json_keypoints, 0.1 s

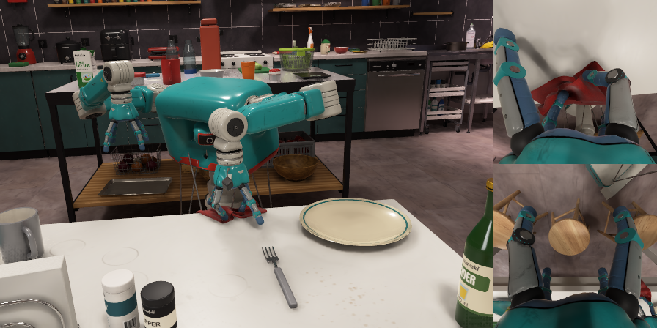R 447 9 102, 0 0 -100, 0 100 0, 126, tips 0 -73 123, 72 0 123, 0 72 123, -72 0 123. L 501 477 11, -1 2 -100, 99 -15 -1, 34, tips 0 24 121, 91 0 113, 0 -23 121, -87 0 116. Camera 1182 1079 426, -74 -60 -31, -62 78 -3
{"right": {"points": [447.0, 9.3, 221.8, 447.2, -64.2, 102.1, 447.0, 81.9, 101.6], "thumb": [0.0, -72.5, 123.2], "index": [72.4, 0.0, 123.3], "middle": [0.0, 72.4, 123.3], "ring": [-72.4, 0.0, 123.3]}, "left": {"points": [501.5, 475.4, 131.4, 527.6, 473.3, 11.2, 474.0, 481.2, 11.7], "thumb": [0.0, 24.2, 120.8], "index": [91.3, 0.0, 112.5], "middle": [0.0, -23.4, 120.9], "ring": [-87.0, 0.0, 116.1]}}

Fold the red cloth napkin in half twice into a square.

{"right": {"points": [447.0, 9.5, 222.0, 447.2, -64.0, 102.3, 447.0, 82.1, 101.7]}, "left": {"points": [501.5, 466.9, 127.9, 527.2, 459.5, 7.6, 473.4, 476.4, 8.2], "thumb": [0.0, 25.7, 122.1], "index": [86.8, 0.0, 116.2], "middle": [0.0, -24.6, 121.8], "ring": [-89.6, 0.0, 113.6]}}
